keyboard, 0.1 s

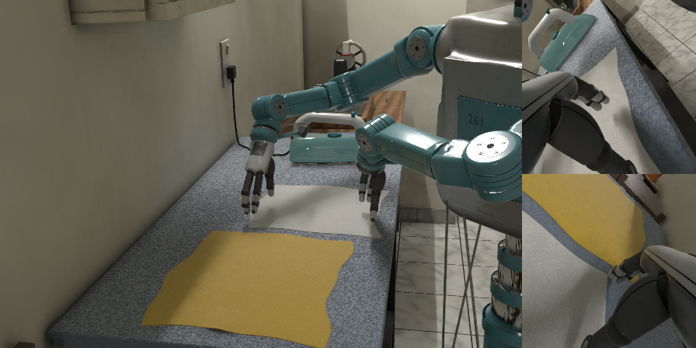R -23 540 1449, -1 100 -1, -39 -1 -92, 96, tips 15 -12 123, 21 104 125, 4 106 125. L 219 540 1377, -9 100 2, -4 2 -100, 96, tips 15 12 123, 21 -105 125, 4 -106 126. Camera 1399, -1 31 95, 100 5 0

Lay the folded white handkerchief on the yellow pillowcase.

R> d1 r1 w11 q1 L> d3 f1 w10 i1 e2
